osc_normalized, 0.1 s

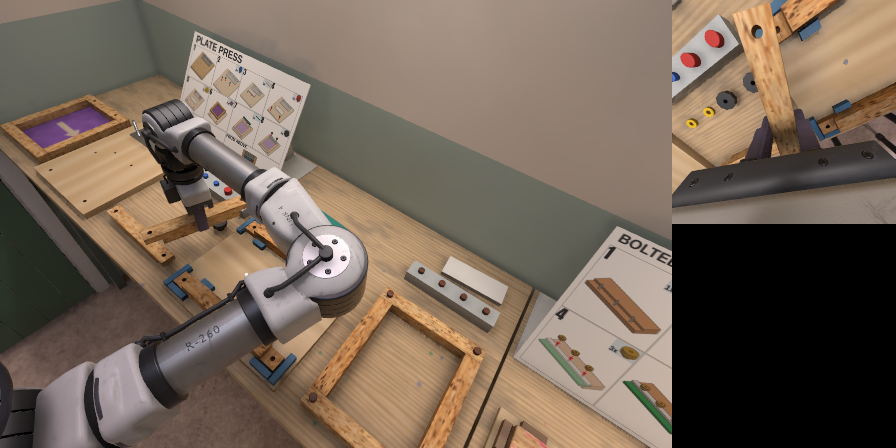R 601 248 99, -1 1 -100, -27 -96 0, 29. Base. Camera 390 -248 644, 55 39 -74, 65 -76 8

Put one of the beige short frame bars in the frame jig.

[0.001, -0.046, -0.003, 0.000, -0.001, 0.091, 1.00, 0.000, 0.000, 0.000]
